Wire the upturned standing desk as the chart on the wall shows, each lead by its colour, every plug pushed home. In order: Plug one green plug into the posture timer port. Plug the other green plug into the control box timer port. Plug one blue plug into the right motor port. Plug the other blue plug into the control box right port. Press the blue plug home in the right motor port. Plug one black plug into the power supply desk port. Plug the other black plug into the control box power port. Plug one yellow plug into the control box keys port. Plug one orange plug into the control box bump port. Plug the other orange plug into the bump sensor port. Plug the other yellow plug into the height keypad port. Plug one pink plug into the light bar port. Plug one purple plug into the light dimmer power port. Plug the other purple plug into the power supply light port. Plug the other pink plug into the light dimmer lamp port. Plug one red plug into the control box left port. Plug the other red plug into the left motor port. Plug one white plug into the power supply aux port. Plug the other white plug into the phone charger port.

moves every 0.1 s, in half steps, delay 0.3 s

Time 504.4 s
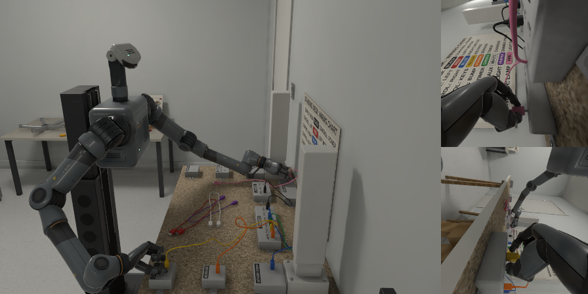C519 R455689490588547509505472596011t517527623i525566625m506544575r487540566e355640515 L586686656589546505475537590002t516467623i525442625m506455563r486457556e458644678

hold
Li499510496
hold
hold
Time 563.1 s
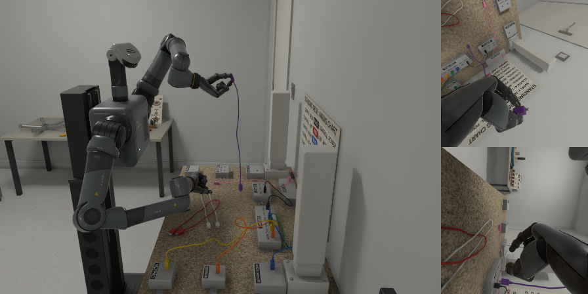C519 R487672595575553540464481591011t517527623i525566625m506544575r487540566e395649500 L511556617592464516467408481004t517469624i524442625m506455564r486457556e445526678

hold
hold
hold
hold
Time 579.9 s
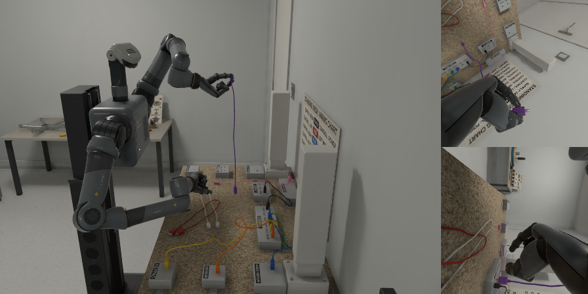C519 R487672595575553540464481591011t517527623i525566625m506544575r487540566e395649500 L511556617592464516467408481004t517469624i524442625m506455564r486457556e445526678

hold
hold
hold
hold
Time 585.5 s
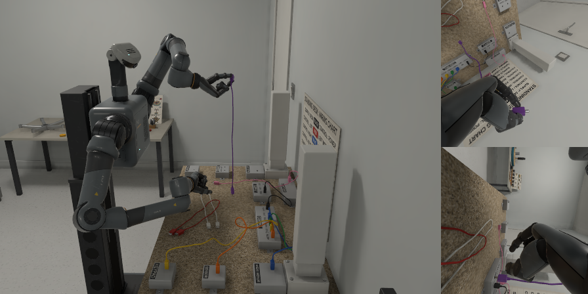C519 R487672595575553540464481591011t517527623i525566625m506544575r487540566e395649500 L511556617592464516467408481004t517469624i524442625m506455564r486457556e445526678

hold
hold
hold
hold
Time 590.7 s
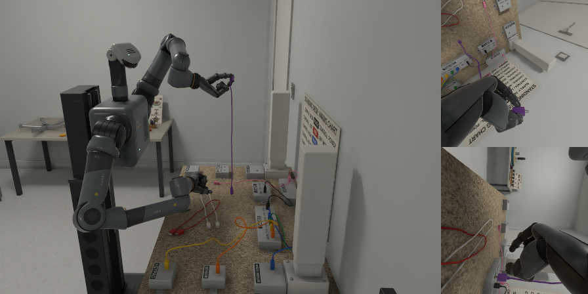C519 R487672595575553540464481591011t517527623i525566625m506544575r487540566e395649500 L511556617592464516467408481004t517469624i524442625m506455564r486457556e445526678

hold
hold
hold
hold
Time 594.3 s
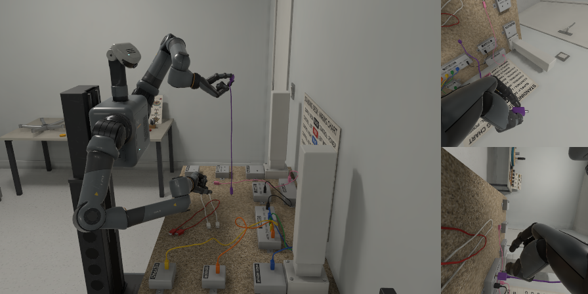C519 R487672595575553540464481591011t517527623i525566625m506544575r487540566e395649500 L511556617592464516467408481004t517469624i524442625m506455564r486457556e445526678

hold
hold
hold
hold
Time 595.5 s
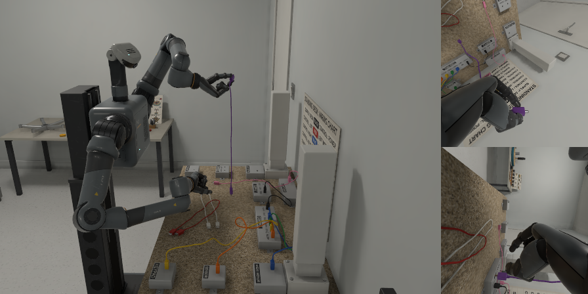C519 R487672595575553540464481591011t517527623i525566625m506544575r487540566e395649500 L511556617592464516467408481004t517469624i524442625m506455564r486457556e445526678

hold
hold
hold
hold
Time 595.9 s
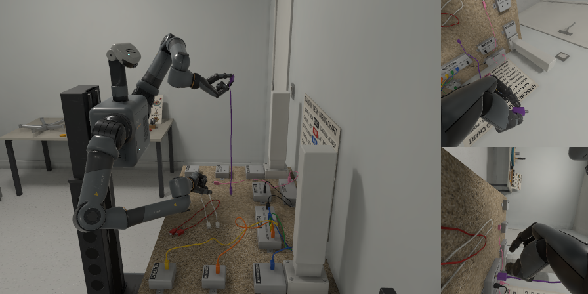C519 R487672595575553540464481591011t517527623i525566625m506544575r487540566e395649500 L511556617592464516467408481004t517469624i524442625m506455564r486457556e445526678

hold
hold
hold
hold
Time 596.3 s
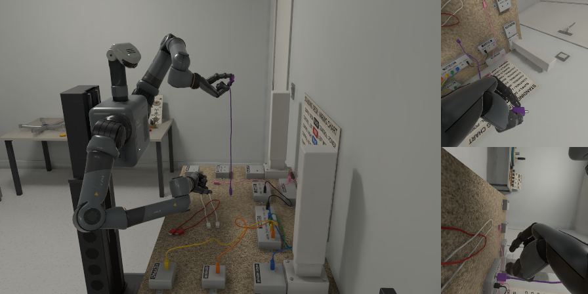C519 R487672595575553540464481591011t517527623i525566625m506544575r487540566e395649500 L511556617592464516467408481004t517469624i524442625m506455564r486457556e445526678

hold
hold
hold
hold
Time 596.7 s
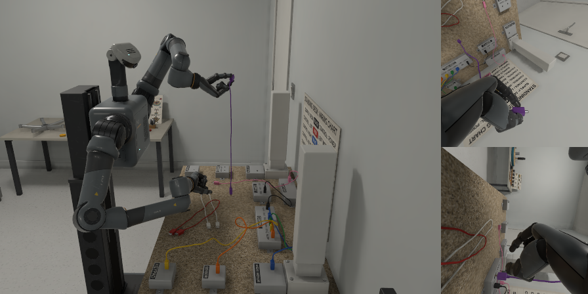C519 R487672595575553540464481591011t517527623i525566625m506544575r487540566e395649500 L511556617592464516467408481004t517469624i524442625m506455564r486457556e445526678

hold
hold
hold
hold
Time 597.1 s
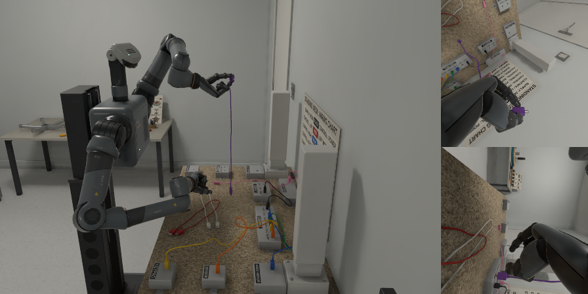C519 R487672595575553540464481591011t517527623i525566625m506544575r487540566e395649500 L511556617592464516467408481004t517469624i524442625m506455564r486457556e445526678

hold
hold
hold
hold
hold
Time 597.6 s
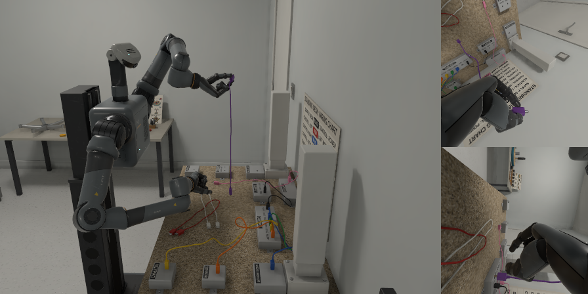C519 R487672595575553540464481591011t517527623i525566625m506544575r487540566e395649500 L511556617592464516467408481004t517469624i524442625m506455564r486457556e445526678

hold
hold
hold
hold
hold
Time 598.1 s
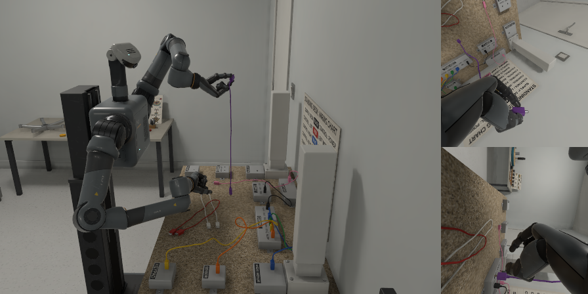C519 R487672595575553540464481591011t517527623i525566625m506544575r487540566e395649500 L511556617592464516467408481004t517469624i524442625m506455564r486457556e445526678

hold
hold
hold
hold
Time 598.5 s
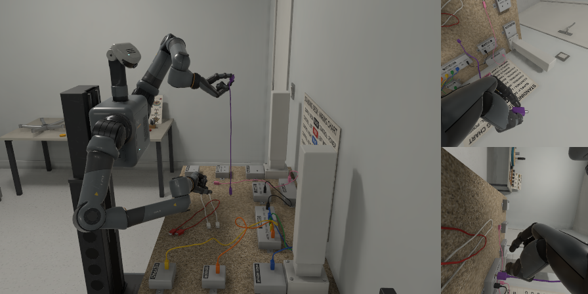C519 R487672595575553540464481591011t517527623i525566625m506544575r487540566e395649500 L511556617592464516467408481004t517469624i524442625m506455564r486457556e445526678

hold
hold
hold
hold
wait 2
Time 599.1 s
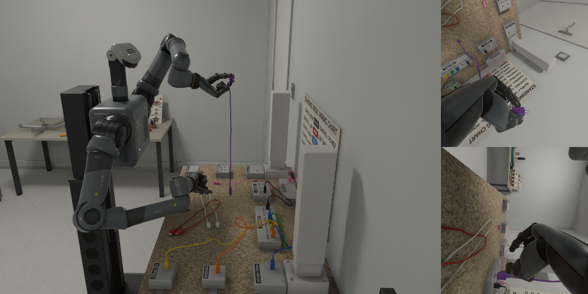C519 R487672595575553540464481591011t517527623i525566625m506544575r487540566e395649500 L511556617592464516467408481004t517469624i524442625m506455564r486457556e445526678

hold
hold
hold
hold
hold
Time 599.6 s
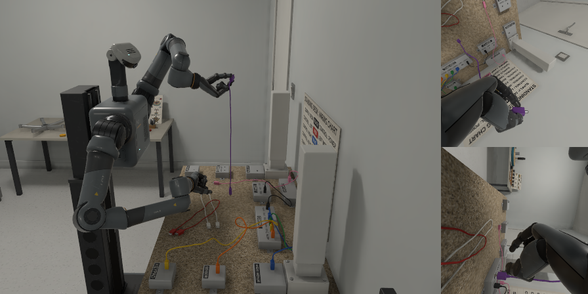C519 R487672595575553540464481591011t517527623i525566625m506544575r487540566e395649500 L511556617592464516467408481004t517469624i524442625m506455564r486457556e445526678

hold
hold
hold
hold
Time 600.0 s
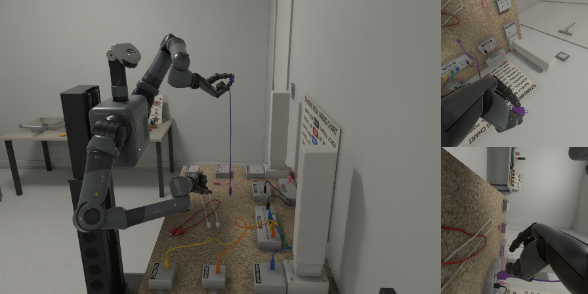C519 R487672595575553540464481591011t517527623i525566625m506544575r487540566e395649500 L511556617592464516467408481004t517469624i524442625m506455564r486457556e445526678

hold
hold
hold
hold
hold
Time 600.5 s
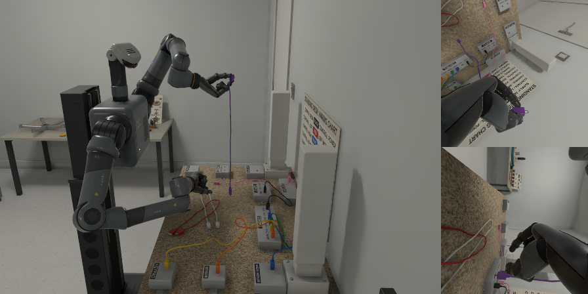C519 R487672595575553540464481591011t517527623i525566625m506544575r487540566e395649500 L511556617592464516467408481004t517469624i524442625m506455564r486457556e445526678

hold
hold
hold
hold
hold
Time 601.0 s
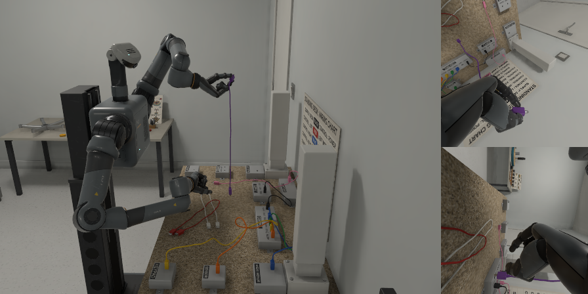C519 R487672595575553540464481591011t517527623i525566625m506544575r487540566e395649500 L511556617592464516467408481004t517469624i524442625m506455564r486457556e445526678

hold
hold
hold
hold
hold
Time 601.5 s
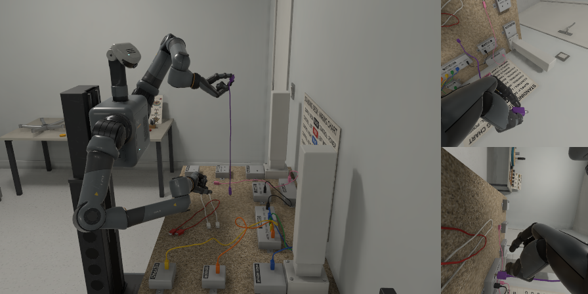C519 R487672595575553540464481591011t517527623i525566625m506544575r487540566e395649500 L511556617592464516467408481004t517469624i524442625m506455564r486457556e445526678

hold
hold
hold
hold
hold
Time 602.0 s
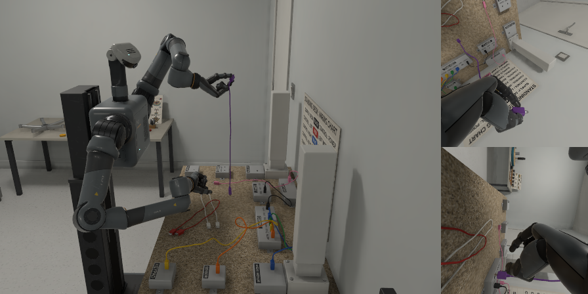C519 R487672595575553540464481591011t517527623i525566625m506544575r487540566e395649500 L511556617592464516467408481004t517469624i524442625m506455564r486457556e445526678

hold
hold
hold
hold
hold
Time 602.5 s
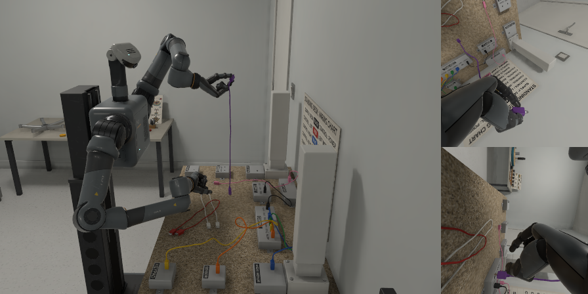C519 R487672595575553540464481591011t517527623i525566625m506544575r487540566e395649500 L511556617592464516467408481004t517469624i524442625m506455564r486457556e445526678

hold
hold
hold
hold
hold
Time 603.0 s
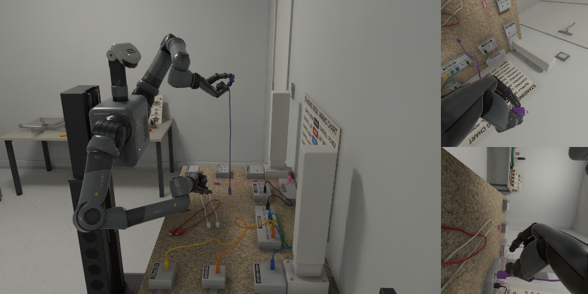C519 R487672595575553540464481591011t517527623i525566625m506544575r487540566e395649500 L511556617592464516467408481004t517469624i524442625m506455564r486457556e445526678

hold
hold
hold
hold
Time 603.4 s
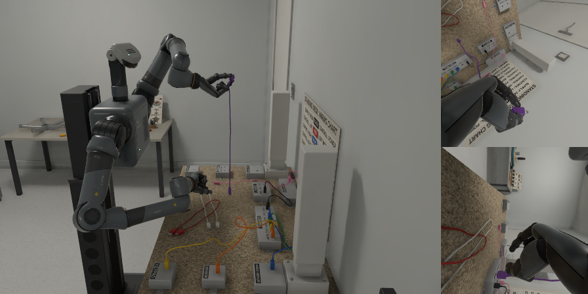C519 R487672595575553540464481591011t517527623i525566625m506544575r487540566e395649500 L511556617592464516467408481004t517469624i524442625m506455564r486457556e445526678

hold
hold
hold
hold
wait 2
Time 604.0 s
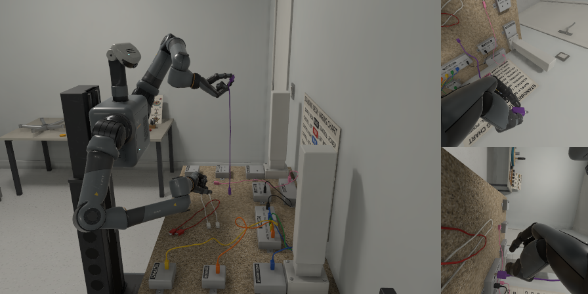C519 R487672595575553540464481591011t517527623i525566625m506544575r487540566e395649500 L511556617592464516467408481004t517469624i524442625m506455564r486457556e445526678

hold
hold
hold
hold
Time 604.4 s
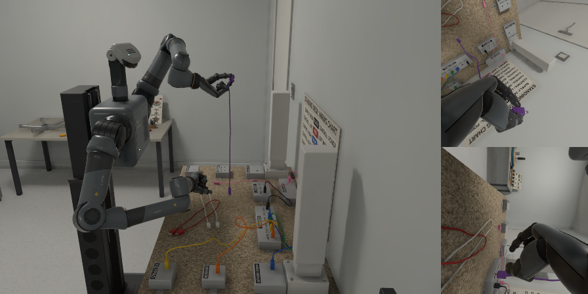C519 R487672595575553540464481591011t517527623i525566625m506544575r487540566e395649500 L511556617592464516467408481004t517469624i524442625m506455564r486457556e445526678

hold
hold
hold
hold
Lt500490498i499509497
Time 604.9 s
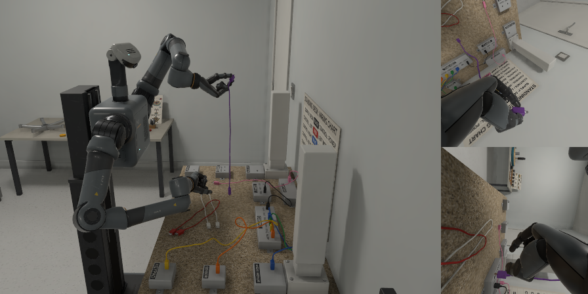C519 R487672595575553540464481591011t517527623i525566625m506544575r487540566e395649500 L511556617592464516467408481004t517469624i524442625m506455564r486457556e445526678

hold
hold
hold
hold
hold
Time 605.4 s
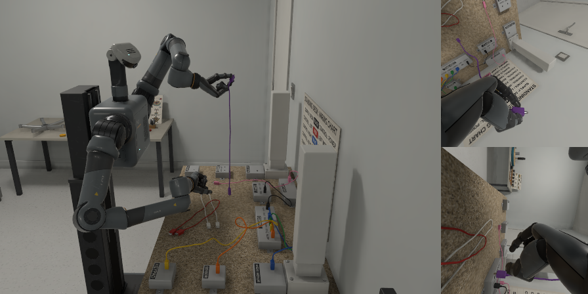C519 R487672595575553540464481591011t517527623i525566625m506544575r487540566e395649500 L511556617592464516467408481003t515468624i524442625m506455564r486457556e445526678

hold
hold
hold
hold
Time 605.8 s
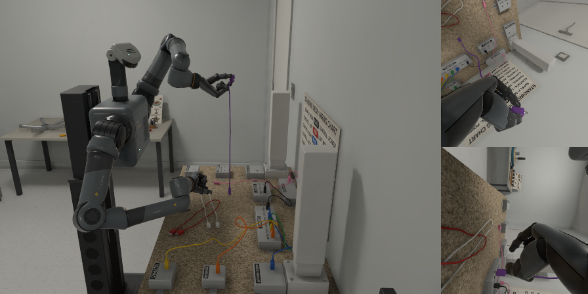C519 R487672595575553540464481591011t517527623i525566625m506544575r487540566e395649500 L511556617592464516467408481003t515468624i525442625m506455564r486457556e445526678

hold
hold
hold
hold
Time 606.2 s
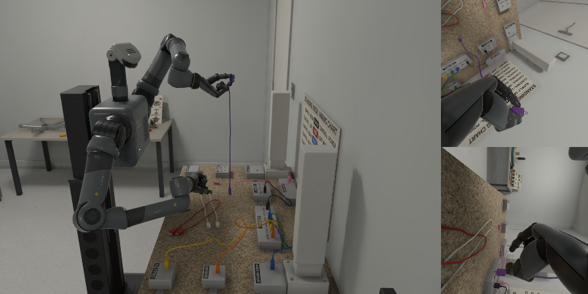C519 R487672595575553540464481591011t517527623i525566625m506544575r487540566e395649500 L511556617592464516467408481003t515468624i525442625m506455564r486457556e445526678

hold
hold
hold
hold
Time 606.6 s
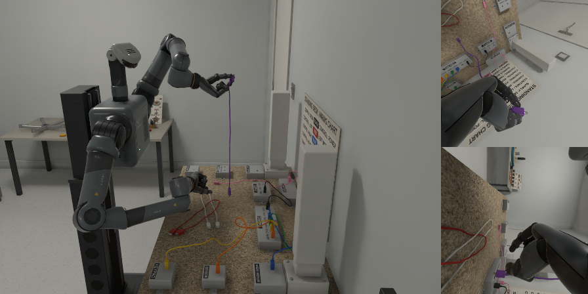C519 R487672595575553540464481591011t517527623i525566625m506544575r487540566e395649500 L511556617592464516467408481003t515468624i525442625m506455564r486457556e445526678

hold
hold
hold
hold
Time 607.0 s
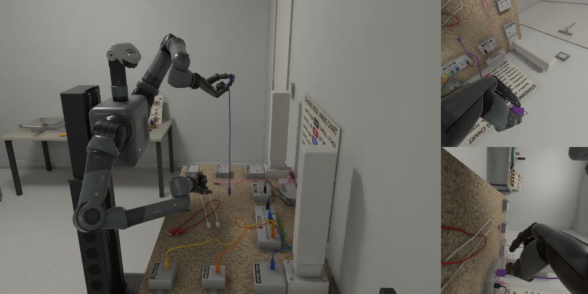C519 R487672595575553540464481591011t517527623i525566625m506544575r487540566e395649500 L511556617592464516467408481003t515468624i525442625m506455564r486457556e445526678

hold
hold
hold
hold
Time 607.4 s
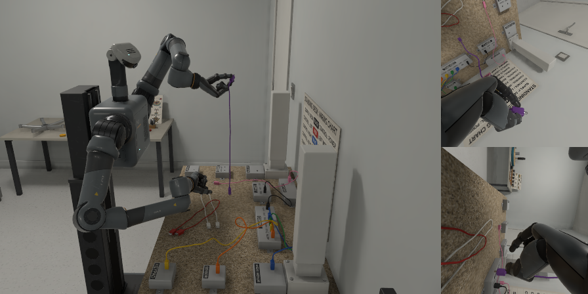C519 R487672595575553540464481591011t517527623i525566625m506544575r487540566e395649500 L511556617592464516467408481003t515468624i525442625m506455564r486457556e445526678

hold
hold
hold
hold
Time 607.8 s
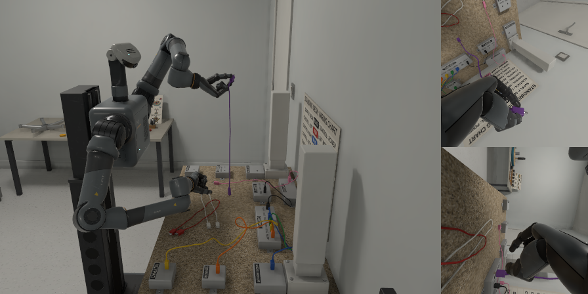C519 R487672595575553540464481591011t517527623i525566625m506544575r487540566e395649500 L511556617592464516467408481003t515468624i525442625m506455564r486457556e445526678

hold
hold
hold
hold
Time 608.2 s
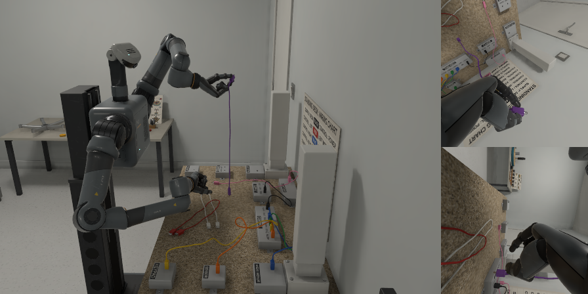C519 R487672595575553540464481591011t517527623i525566625m506544575r487540566e395649500 L511556617592464516467408481003t515468624i525442625m506455564r486457556e445526678

hold
hold
hold
hold
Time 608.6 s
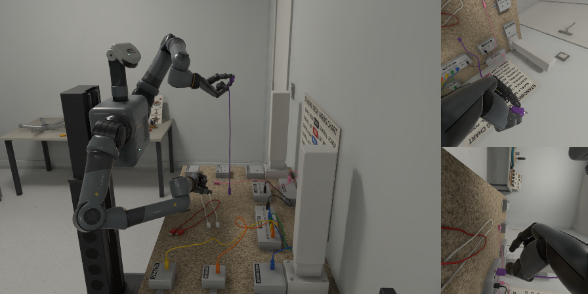C519 R487672595575553540464481591011t517527623i525566625m506544575r487540566e395649500 L511556617592464516467408481003t515468624i525442625m506455564r486457556e445526678

hold
hold
hold
hold
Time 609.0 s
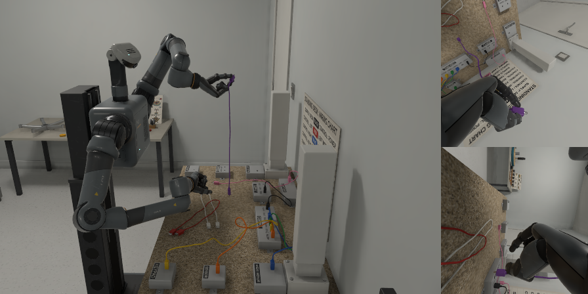C519 R487672595575553540464481591011t517527623i525566625m506544575r487540566e395649500 L511556617592464516467408481003t515468624i525442625m506455564r486457556e445526678

hold
hold
hold
hold
